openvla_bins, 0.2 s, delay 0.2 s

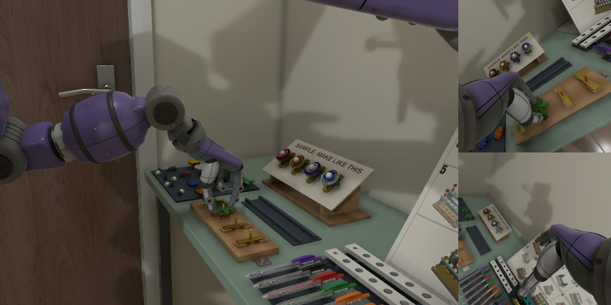R 193 -156 442, -1 96 27, 65 -20 73, 96, tips 15 -12 123, 21 106 124, 4 106 125, -13 107 122. L -12 100 779, -1 96 27, -91 10 -40, 13, tips 14 -26 125, 15 -64 126, 7 -44 71, -10 -40 63. Base. Camera 339, 1 -96 -27

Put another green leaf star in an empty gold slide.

128 128 128 128 128 128 255 128 128 128 128 128 128 128 128 128 128 128 128 128 128 128 128 128 128 61 128 133 128 128 123 128 128 128 129 128 128 128 128 128 128
